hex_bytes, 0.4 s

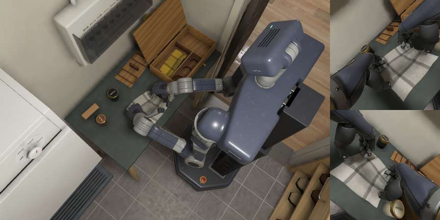R 5 1233 544, -5 100 -6, -89 -2 45, 44, tips 15 17 125, 21 75 125, 4 76 125, -12 76 122, -27 75 109. L -83 1231 452, 11 99 9, 54 2 -84, 43, tips 15 -18 124, 21 -76 125, 4 -76 125, -13 -76 121, -27 -79 110. Base. Camera 2120, 3 93 36, 100 -3 0

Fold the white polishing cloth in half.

8008847F5812877758A958018228018007FE8008007DF8018007E38008008008007B17A27FC8288266F5ABF8097B47F48008238028008038018007F08007FE82A7FE800800800
